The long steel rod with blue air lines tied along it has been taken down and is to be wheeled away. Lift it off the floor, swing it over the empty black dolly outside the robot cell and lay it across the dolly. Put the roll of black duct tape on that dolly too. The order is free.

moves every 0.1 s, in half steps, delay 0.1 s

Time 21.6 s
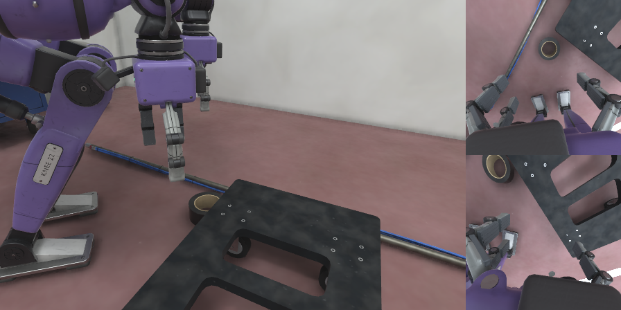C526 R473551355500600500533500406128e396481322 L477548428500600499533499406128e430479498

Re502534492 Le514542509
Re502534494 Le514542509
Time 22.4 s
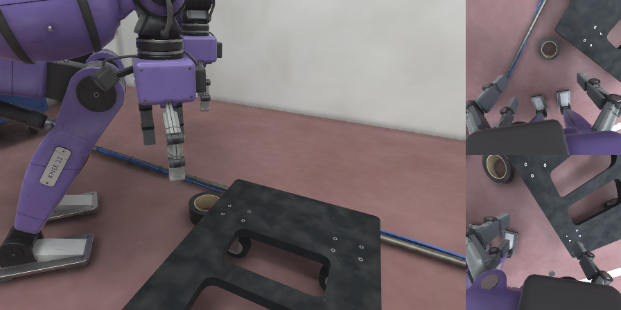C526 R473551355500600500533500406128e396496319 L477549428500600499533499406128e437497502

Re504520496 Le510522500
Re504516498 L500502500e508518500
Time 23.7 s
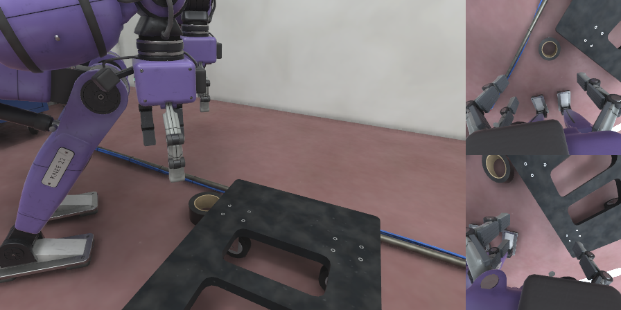C526 R473552355500600500533500406128e397501318 L477549428500600500533500406128e451492508

hold
hold
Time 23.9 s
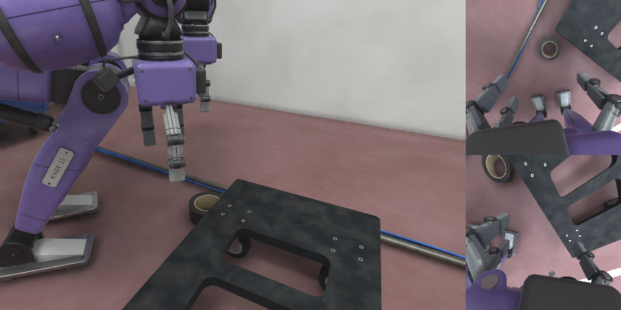C526 R473552355500600500533500406128e397501318 L477549428500600500533500406128e456487510

hold
R500504500 L500504500e486518497
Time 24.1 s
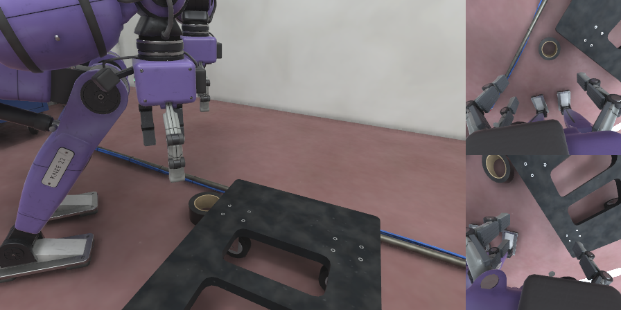C526 R473552355500600500533500406128e397501318 L477549428500600500533500406128e456487510

R500510500e500508500 L500510500e466548489
R500518500e494518510 L500520500e455568482
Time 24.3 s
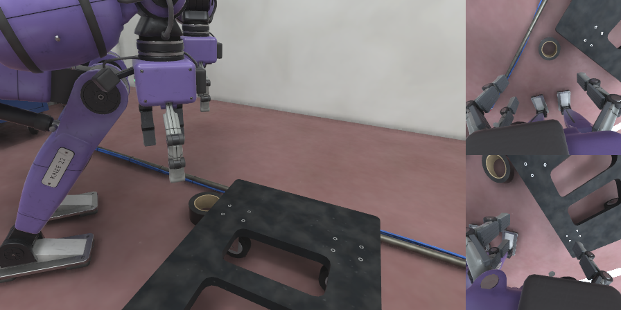C526 R473552355500600500533500406128e397502318 L477549428500600500533500406128e452492509

R500526500e487530528 L500526500e453574478
R500530500e487532532 L500530500e453574476
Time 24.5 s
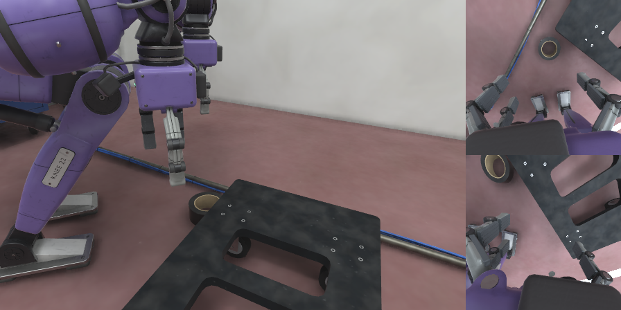C526 R473554354500600500533500406128e397503319 L477551428499600499533500406128e450496508

R500530502e487532532 L500530500e453570474
R500528502e491526524 L500530500e453564472
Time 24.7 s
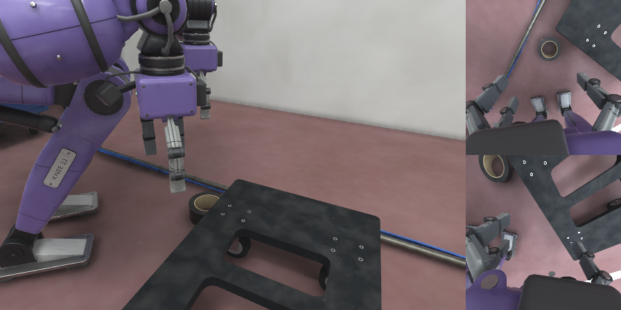C526 R473558354500600500533500406128e395508325 L477555428499600499533500406128e442508504

R500526500e491520520 L500526500e455556470
R500520498e491514520 L500520500e455546468
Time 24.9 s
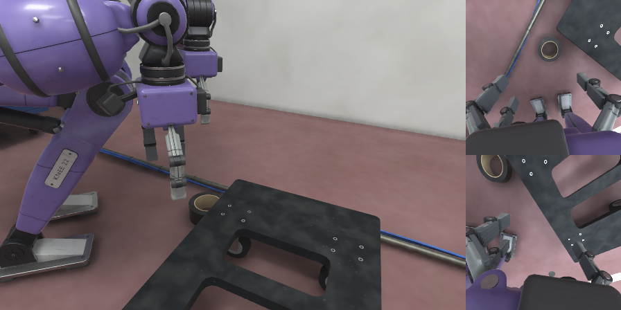C526 R473561355500600500533500406128e394510327 L477558428499600499533500406128e437514501

R498512500e493508514 L500514500e457538466
Le469524475
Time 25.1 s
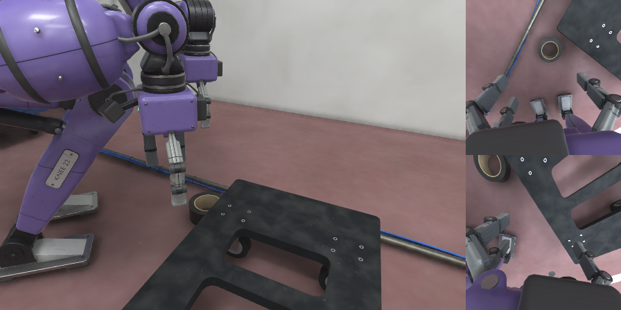C526 R473563355500600500533500406128e393511329 L477560428499600499533500406128e432518497

R500502500
hold
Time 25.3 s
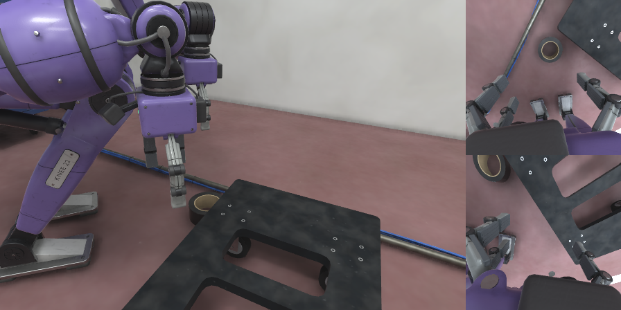C526 R473564355500600500533500406128e393511329 L477561428499600499533500406128e431519496

hold
hold
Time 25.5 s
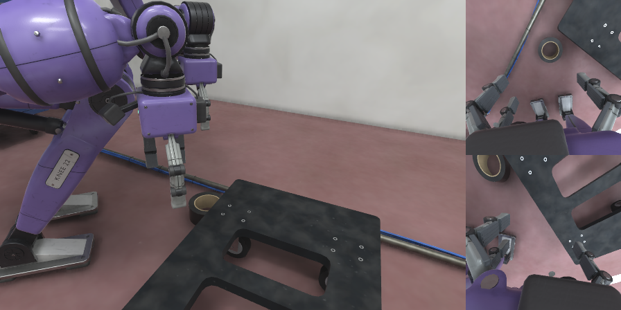C526 R473564355500600500533500406128e393511329 L477561428500600500533500406128e430519496

E510493
E535478
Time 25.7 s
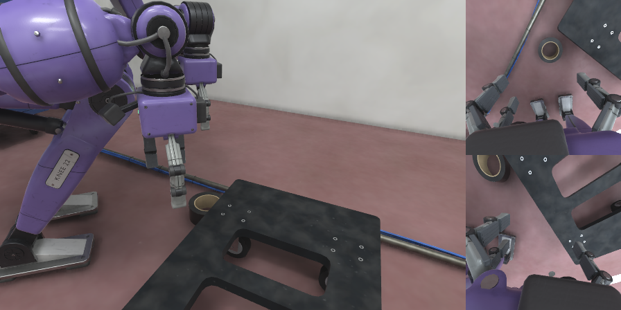C526 R473564355500600500533500406128e393511329 L477561428500600500533500406128e430519496

E563460
E579450
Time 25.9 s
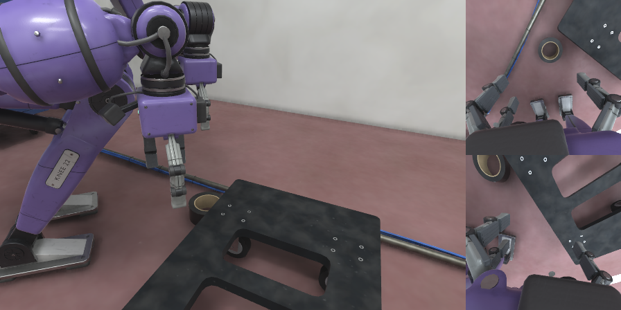C526 R473564355500600500533500406128e393511329 L477561428500600500533500406128e430519496

E573454
E548470
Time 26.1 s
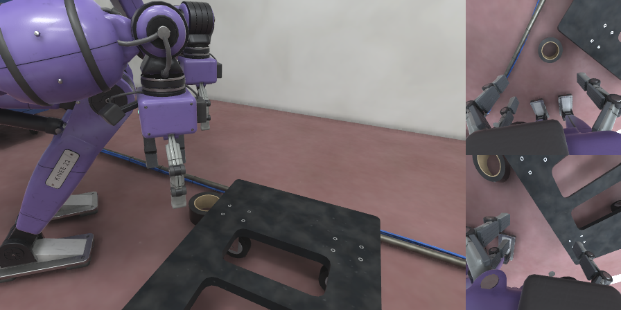C526 R473564355500600500533500406128e393511329 L477561428500600500533500406128e430519496

hold
hold
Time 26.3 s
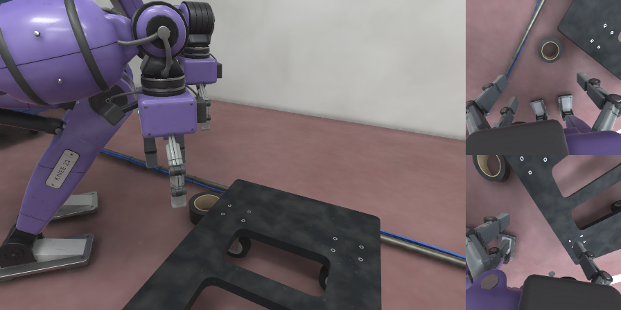C526 R473564355500600500533500406128e393511329 L477561428500600500533500406128e430519496

hold
hold
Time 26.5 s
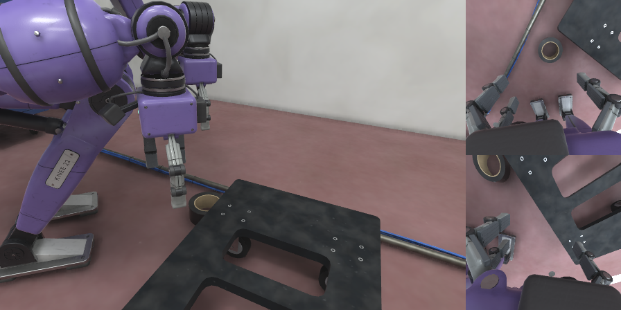C526 R473564355500600500533500406128e393511329 L477561428500600500533500406128e430519496

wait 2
L499524497500492500460
L499550496500482500460
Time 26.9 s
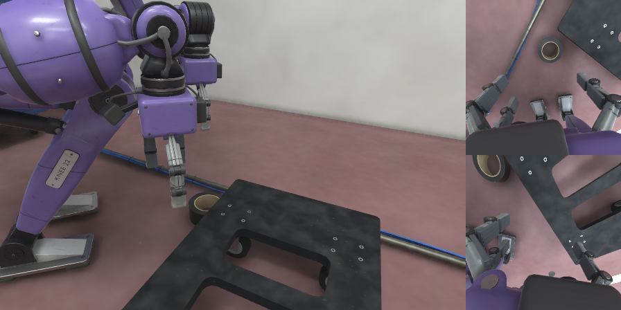C526 R473564355500600500533500406128e393511329 L477561428500600500533500406128e430519496

L497572497500476500460
L496586499501472498500
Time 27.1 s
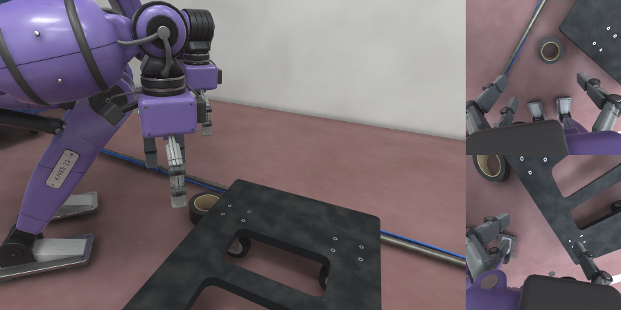C526 R473564355500600500533500406128e393511329 L477568427499600500541500409128e426521493

L490596499501468498500
L485600499499464497460e452516481
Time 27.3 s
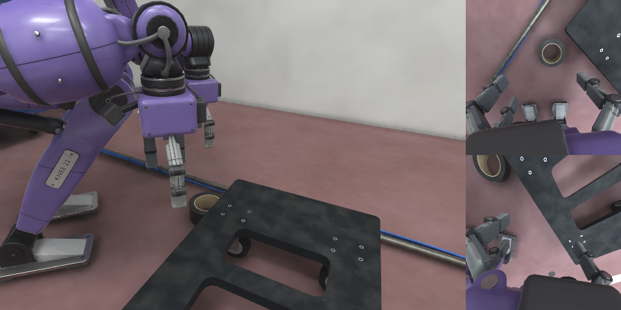C526 R473564355500600500533500406128e393511329 L476578427499600500551500414118e421524491

L485598501499466497460e457514478
L487590502501468498462e466512477
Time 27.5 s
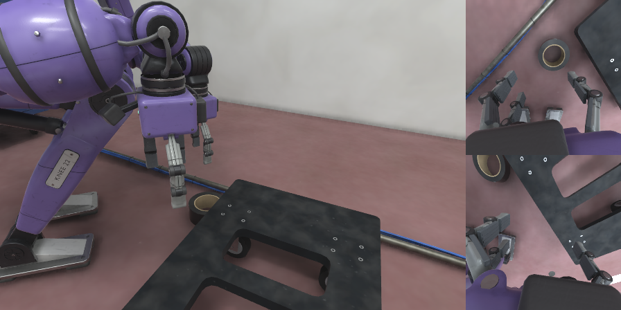C526 R473564355500600500533500406128e393511329 L475587427500600500560500420090e418524490

L491572501501474498500
L496554501499480497500
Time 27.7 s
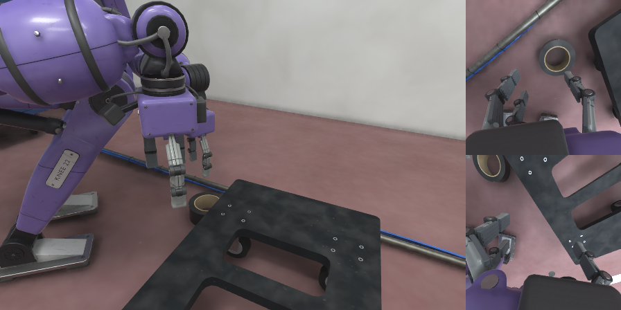C526 R473564355500600500533500406128e393511329 L474597427500600500569500428087e415526487

L499530502
L499510502500496500500
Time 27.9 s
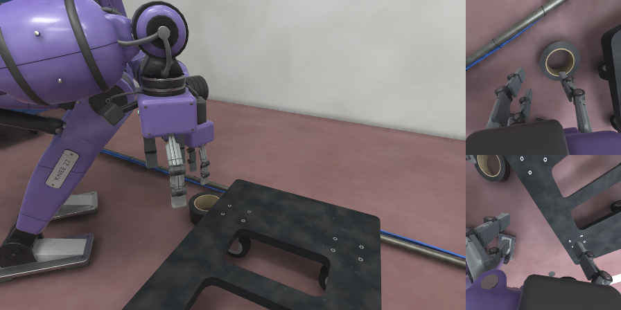C526 R473564355500600500533500406128e393511329 L473603427500600500575500434058e413527485

hold
hold
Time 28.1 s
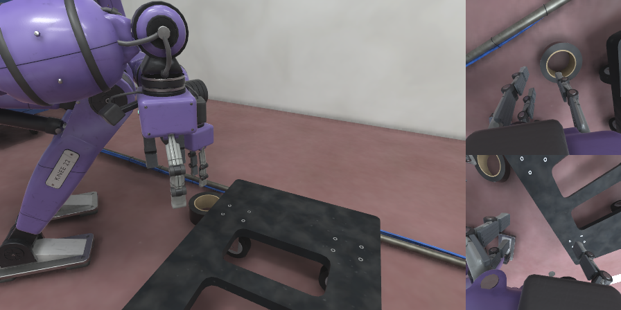C526 R473564355500600500533500406128e393511329 L473604427500600500576500435052e412527484

hold
hold
L501518498
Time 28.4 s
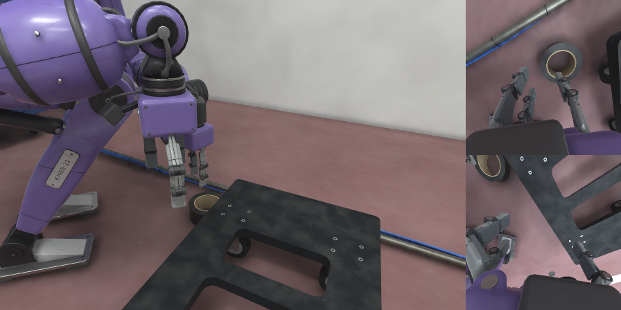C526 R473564355500600500533500406128e393511329 L473604427500600500576500435052e412527484

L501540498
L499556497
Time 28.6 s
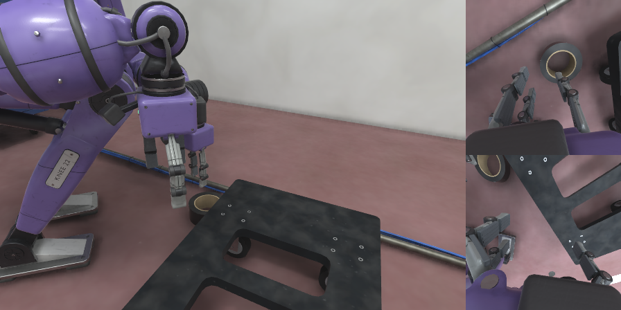C526 R473564355500600500533500406128e393511329 L473606427500600500576500435052e413527484

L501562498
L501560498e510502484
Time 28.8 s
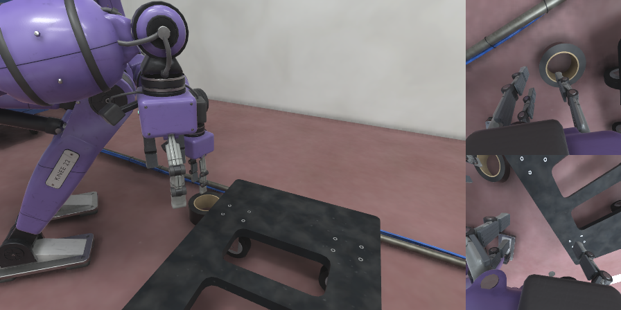C526 R473564355500600500533500406128e393511329 L473614427500600500576500435052e413528480

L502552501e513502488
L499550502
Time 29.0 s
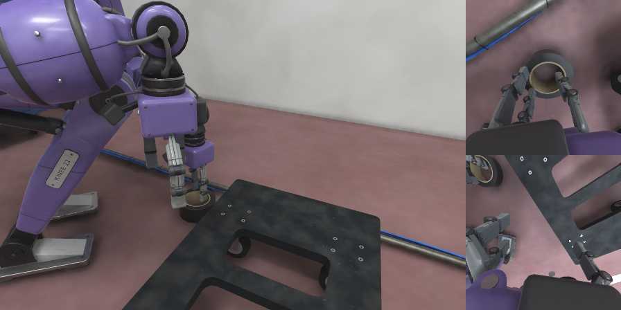C526 R473564355500600500533500406128e393511329 L474618427500600500576500435053e414528479

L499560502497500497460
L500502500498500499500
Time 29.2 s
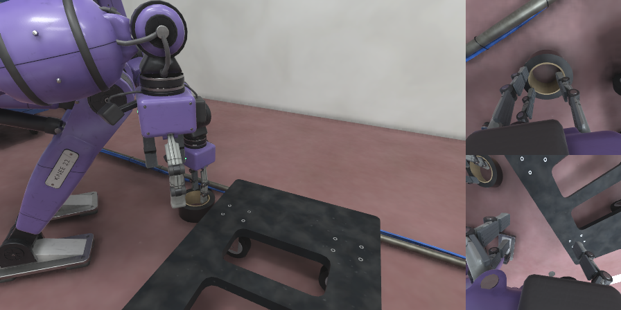C526 R473563355500600500533500406128e393511329 L474618427496600503576505435056e417528477

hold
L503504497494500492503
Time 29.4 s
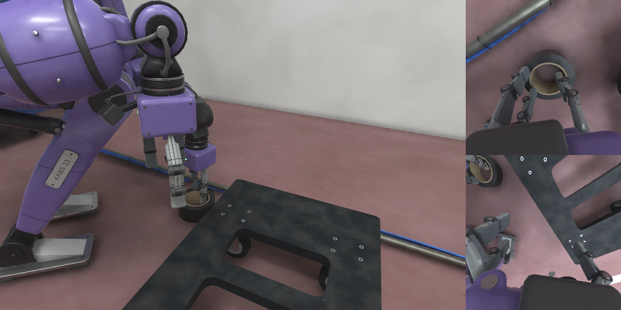C526 R473564355500600500533500406128e393511329 L473618427494600504576507435051e417528477

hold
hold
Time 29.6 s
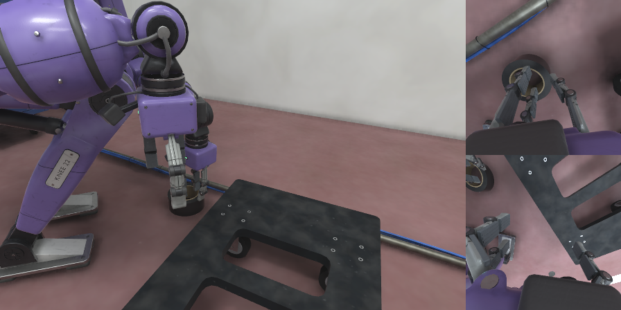C526 R473564355500600500533500406128e393511329 L474618426496600503576505435035e416528477

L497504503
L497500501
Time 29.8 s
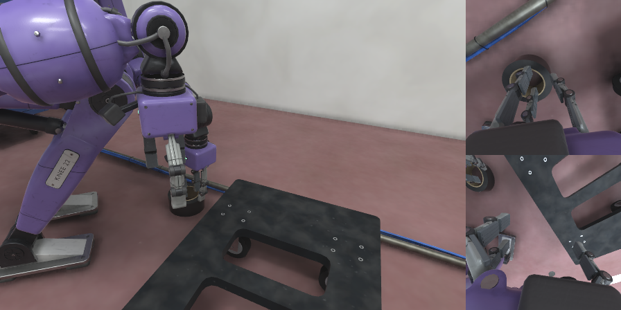C526 R473564355500600500533500406128e393511329 L474618426497600502576504435050e416528478

L497494501498500499497
L494478506497502501500
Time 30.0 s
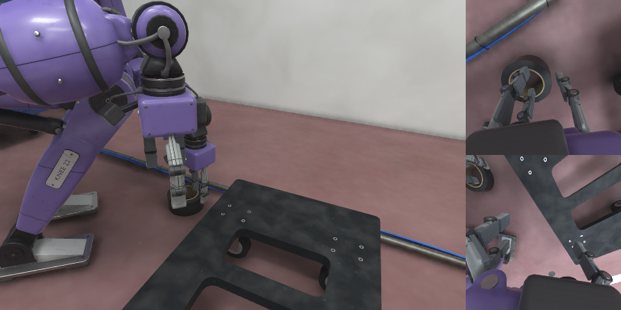C526 R473564355500600500533500406128e393511329 L474618426498600502576503435055e416528478

L486462514498506499500
L469458527498512499500e474488550
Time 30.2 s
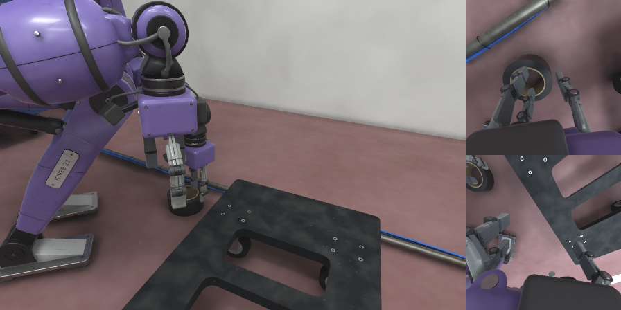C526 R473564355500600500533500406128e393511329 L473616427497600502575503434055e415528479

L454466541498516499500e463482563
L446478549499518497500e455478567
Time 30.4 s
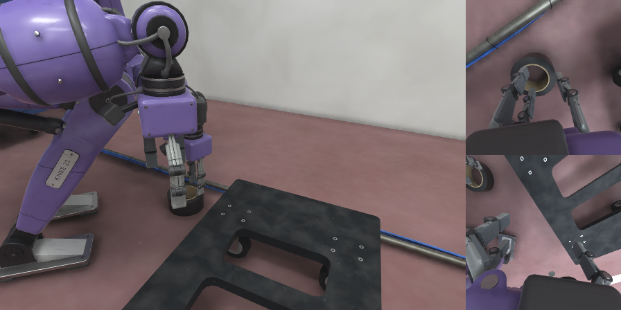C526 R473564355500600500533500406128e393511329 L470611430498600501573502431052e412527484

L443490547499520497500
L451502542498518499500
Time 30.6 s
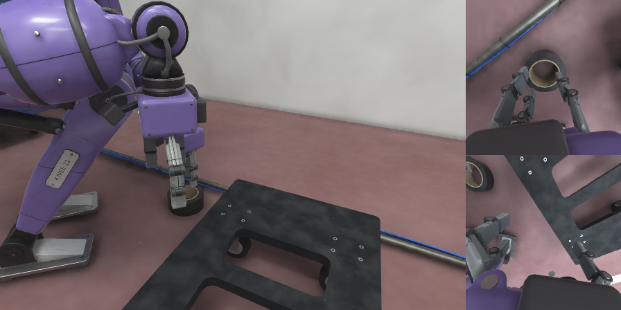C526 R473564355500600500533500406128e393511329 L464609435499600500568501427052e407524492

L464510530498512499500
L479510516
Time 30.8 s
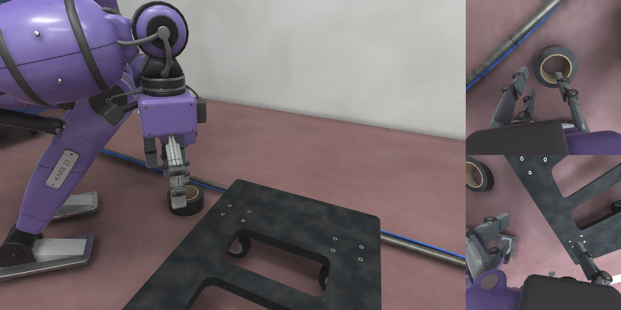C526 R473564355500600500533500406128e393511329 L458609440500600500562500421052e401521499

L494504504500502500500
L500500500
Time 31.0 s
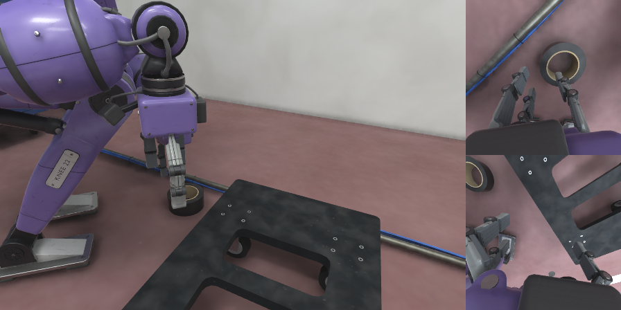C526 R473564355500600500533500406128e393511329 L456610442501600499561499420052e400521499

hold
L500504500
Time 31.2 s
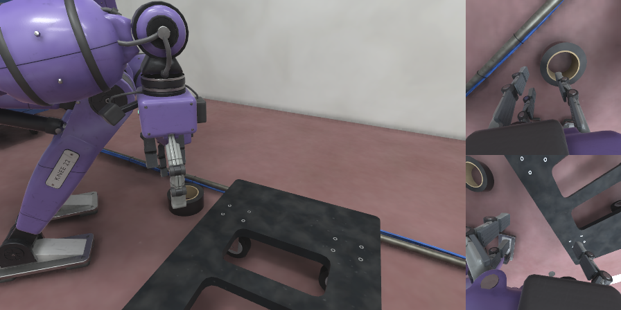C526 R473564355500600500533500406128e393511329 L456610442500600499560499420052e400521499

L501524503
L503544503
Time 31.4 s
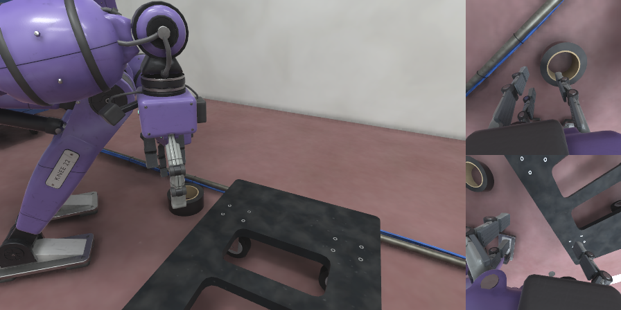C526 R473564355500600500533500406128e393511329 L456612442500600499560499420052e400521499

L501556503
L502556501e514508484
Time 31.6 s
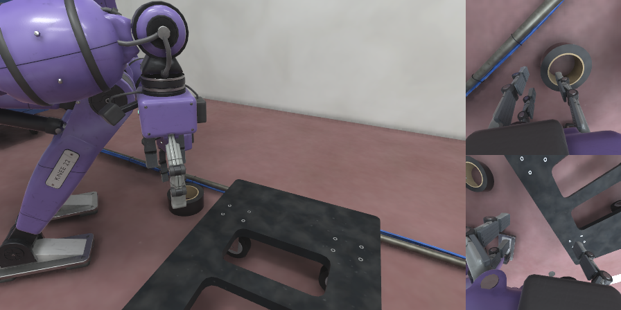C526 R473564355500600500533500406128e393511329 L457617442500600499560499420052e401522498

L502548501
L502534501
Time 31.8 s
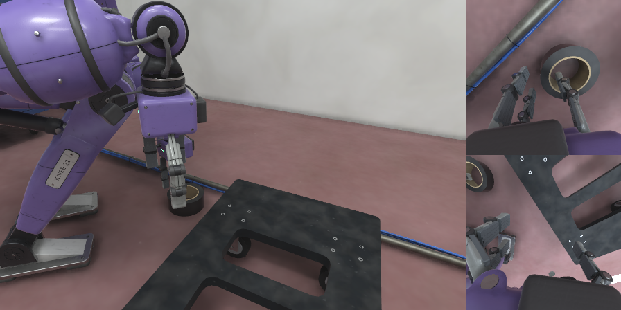C526 R473564355500600500533500406128e393511329 L457624442500600500560499420052e403523495

L497518501
hold
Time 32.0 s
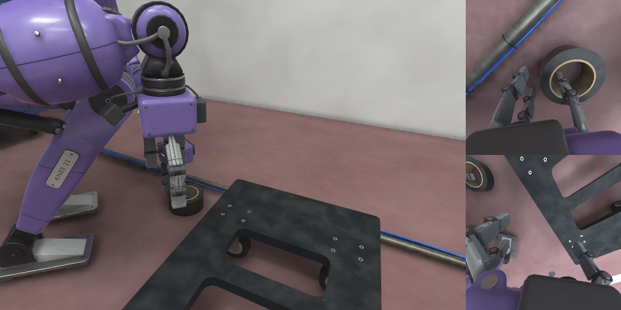C526 R473564355500600500533500406128e393511329 L457626442500600500560500420052e403523494

hold
L500498500500500500460
L500500500500500500460
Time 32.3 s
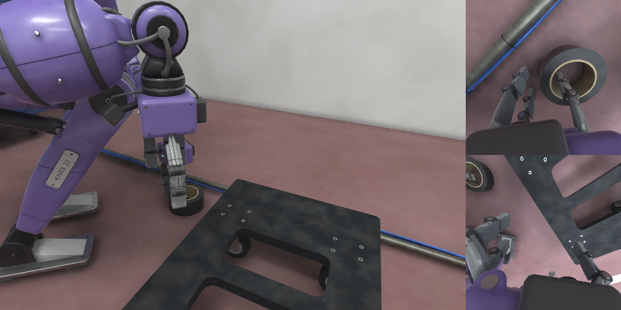C526 R473564355500600500533500406128e393511329 L457626442500600499560499420052e403524494

L500500500500500500460
hold
hold
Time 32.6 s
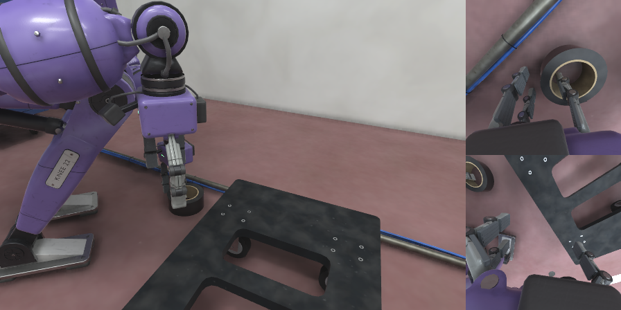C526 R473564355500600500533500406128e393511329 L457626442500600499560499420052e403524494

L500500500500500500460
L500500500500500500468
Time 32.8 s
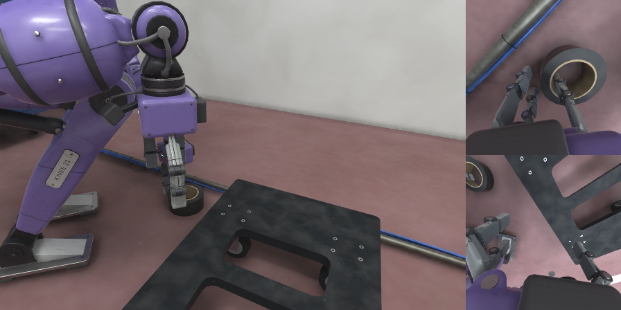C526 R473564355500600500533500406128e393511329 L457626442500600499560499420022e403524494

hold
hold
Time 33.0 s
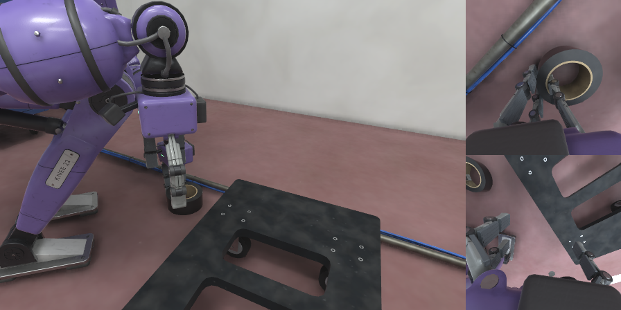C526 R473564355500600500533500406128e393511329 L457626442500600499560499420016e403524494

hold
L500484500
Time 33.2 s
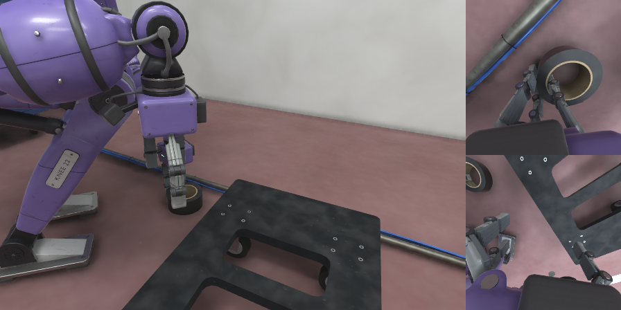C526 R473564355500600500533500406128e393511329 L457626442500600499560499420016e403524494

L501466498
L502450494500498500500
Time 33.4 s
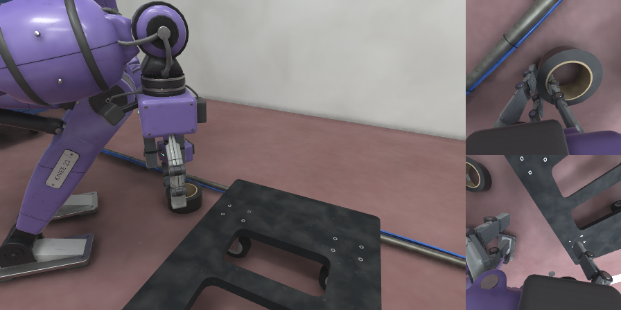C526 R473564355500600500533500406128e393511329 L457624442500600500560500420016e403523494

L504440495500496500500
L512436491e503492516
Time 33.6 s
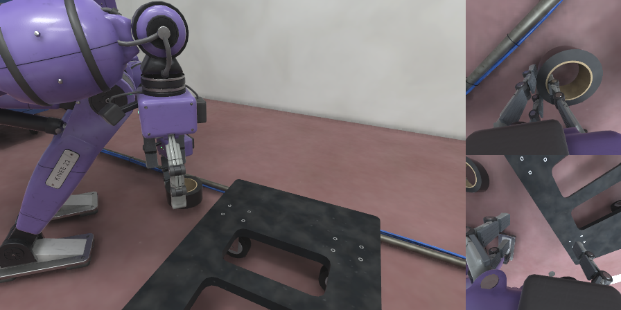C526 R473564355500600500533500406128e393511329 L457618442500600500561500421016e402523496

L515440486498496499500e511496510
L515450486
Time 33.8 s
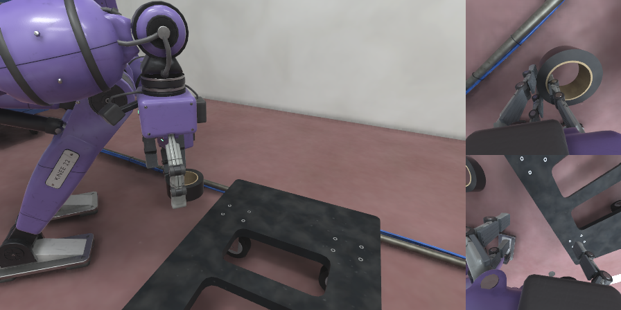C526 R473564355500600500533500406128e393511329 L458611440501600500562499422016e401522497

L512460490500496500500
L508478494
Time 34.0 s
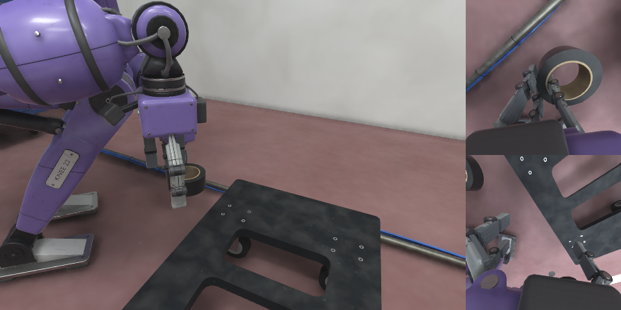C526 R473564355500600500533500406128e393511329 L460605439500600500564499423016e403522498

L503492497
hold
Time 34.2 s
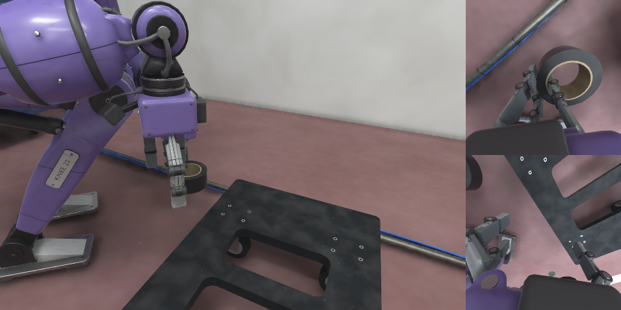C526 R473564355500600500533500406128e393511329 L460604439500600500564500423016e403522498

hold
L507480492
L517460483498498499500
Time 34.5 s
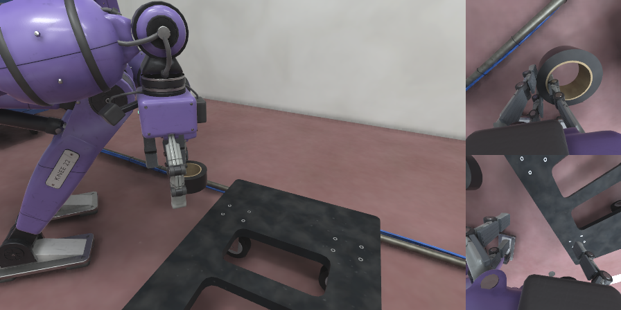C526 R473564355500600500533500406128e393511329 L460604439500600500564500423016e403522497

L530444475500496500500
L539434469500494500500e538508482
